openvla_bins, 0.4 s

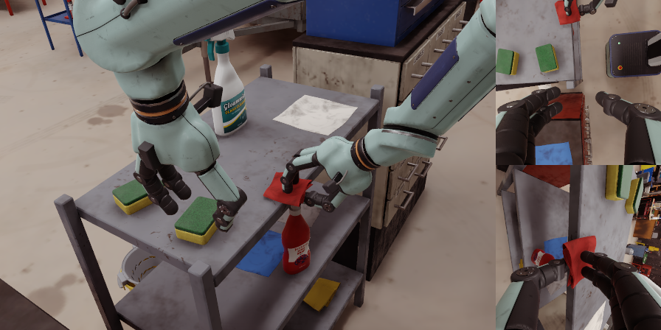R 103 47 920, -55 35 76, -61 -79 -7, 13, tips 0 -21 176, 15 13 178, -15 16 178. L -68 57 614, 14 68 72, 82 33 -46, 60, tips 0 42 176, 15 -41 178, -15 -40 178. Camera 1478, -8 -82 -56

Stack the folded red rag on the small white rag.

129 127 127 128 128 128 0 128 131 128 128 125 127 128 124 128 128 128 128 128 128 128 101 128 128 128 128 128 128 128 128 128
